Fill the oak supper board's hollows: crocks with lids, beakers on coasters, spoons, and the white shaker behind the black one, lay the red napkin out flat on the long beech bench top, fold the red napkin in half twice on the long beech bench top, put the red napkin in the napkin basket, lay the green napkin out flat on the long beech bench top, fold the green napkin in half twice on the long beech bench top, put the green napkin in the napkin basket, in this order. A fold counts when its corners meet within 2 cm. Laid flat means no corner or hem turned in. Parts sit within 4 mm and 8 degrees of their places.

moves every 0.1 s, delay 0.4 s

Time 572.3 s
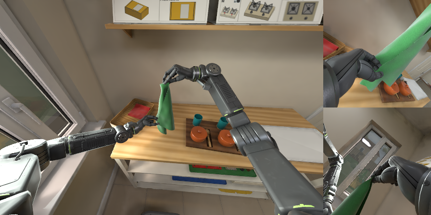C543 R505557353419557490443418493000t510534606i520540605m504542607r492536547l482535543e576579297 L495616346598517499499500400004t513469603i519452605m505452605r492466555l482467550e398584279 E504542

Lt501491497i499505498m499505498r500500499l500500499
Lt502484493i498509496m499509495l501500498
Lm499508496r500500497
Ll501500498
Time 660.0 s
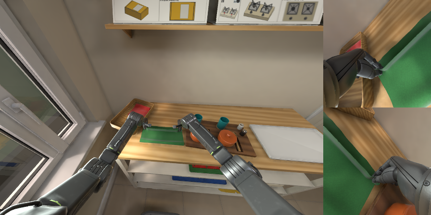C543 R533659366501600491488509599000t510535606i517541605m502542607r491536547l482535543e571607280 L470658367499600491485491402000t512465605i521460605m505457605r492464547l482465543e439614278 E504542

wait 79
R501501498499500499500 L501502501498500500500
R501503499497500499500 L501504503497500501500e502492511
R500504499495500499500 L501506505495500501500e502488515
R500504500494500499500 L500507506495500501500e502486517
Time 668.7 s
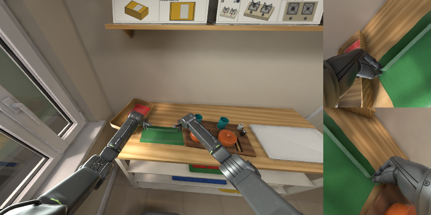C543 R533660366502599487488513598000t510535606i517541605m502542607r491536547l482535543e570606282 L470659368498599487485486402000t512465605i521460605m505457605r492464547l482465543e440612281 E504542

R501500499499500500500
hold
hold
R500500499
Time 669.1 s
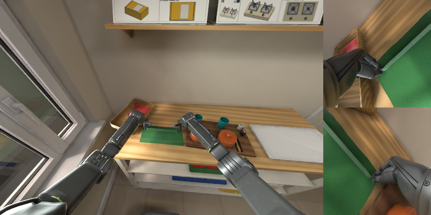C543 R533661366503599483487517598000t510535606i517541605m502542607r491536547l482535543e568605283 L470661369497599483485483403000t512465605i521460605m505457605r492464547l482465543e441610284 E504542

hold
L499499499
R500499500 L498499501
R501499501 L498498503
R501499502 L498498504
R501499502 L499498504
hold
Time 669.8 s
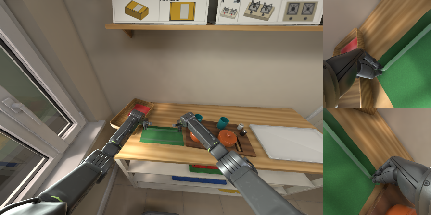C543 R533661366502598483488517598000t510535606i517541605m502542607r491536547l482535543e568605283 L470661370497599483485483403000t512465605i521460605m505457605r492464547l482465543e441610284 E504542

R501499500 L499499501
hold
L499499499500500500500
L500499499
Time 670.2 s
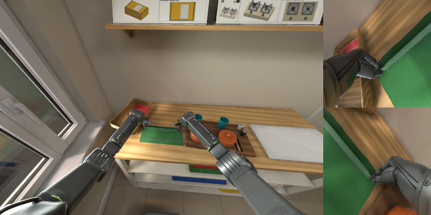C543 R533661367502598483488517598000t510535606i517541605m502542607r491536547l482535543e567604284 L470661371497599483485483403000t512465605i521459605m505457605r492464547l482465543e441608285 E504542

hold
Rt504521492
Rt503513495i501495498m503495496r500500501l500500501 Lt502490496i498503499m500502498r500501501l500500501
Rt503497498i503507500m503506498r500499503l500499503 Lt501504499i499491501m500492500r500501503l501502504
Rt502486499i503517500m503514498r500498507l501497505 Lt501514500i499485500m500485500r500502507l501503505
Rt501485499i501517500m501516499r500499504l501498505 Lt501516500i499483499m500485501r500501504l501502505
R500499499501500501500t500487500i500513500m501511500l500499504 Lt500512501m500491501r500500502
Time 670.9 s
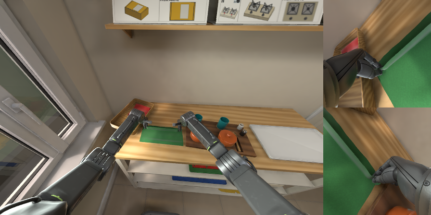C543 R533661367502598483488517598000t511535606i518541605m503543607r491536547l482535543e567604284 L470661371497598483485483403000t512465604i521459605m505457605r492464547l481465543e441608286 E504542

Rt500495500i500505500m500504500r500500502 Lt500505500i500494499r500500502l500500502
Ri500501500 Lt500501500
R500499498500500500500
Rr500500501 Lr500500501
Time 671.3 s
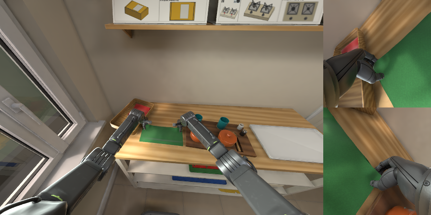C543 R533661367502598483488517598025t513521604i520558605m505558605r491534552l482533549e568604284 L470661371497598483485483403025t513479604i520442605m505441605r492466553l482467549e441608286 E504542

Rr500500501
R500499499
hold
hold
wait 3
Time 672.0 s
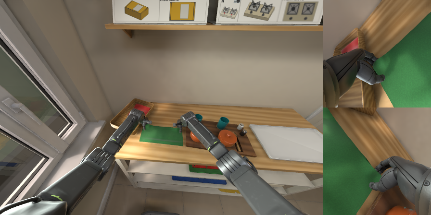C543 R533661367502599483488517598027t513520604i520559605m505559605r491534555l482533550e568604284 L470661371497598483485483403027t513481604i520441605m505441605r492466555l482467550e441608286 E504542

R500498498
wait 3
R500497498 L500497500
R500495498 L500494501
R500489499 L500488502e497494506
R500484500 L501484502e492492507
R500479500502500500500 L501479501503500499500e488494504
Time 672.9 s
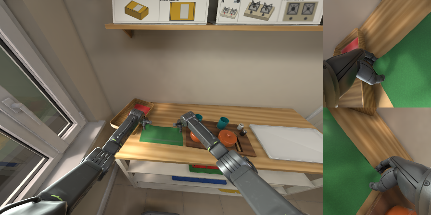C543 R533660367502599483488517598027t513520604i520559605m505559605r491534555l482533550e568604284 L470661371497598483485483403027t513481604i520441605m505441605r492466555l482467550e441608286 E504542

R501477499505501501500 L500477499505500499500
R500477498508500501500 L500476498508500498500
R499479496509500501500 L500478496508500498500
R499485496 L501484496506500499500
